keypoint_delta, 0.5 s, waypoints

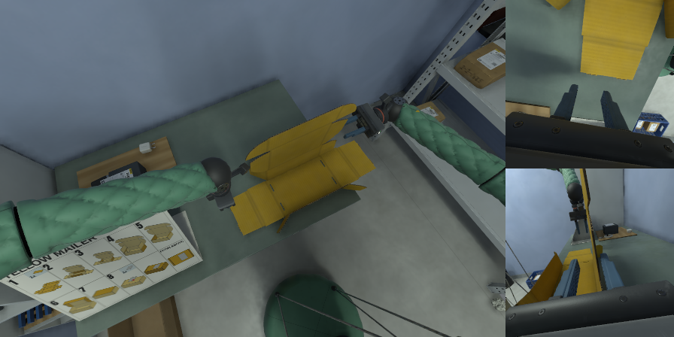R 296 696 439, -92 0 -40, -40 -7 91, 35. L -111 732 209, 0 100 0, 37 0 -93, 39. Base. Camera 1655, -3 92 39, 100 3 0

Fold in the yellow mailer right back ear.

R531500514 L500500500500499498500500498 B500500500
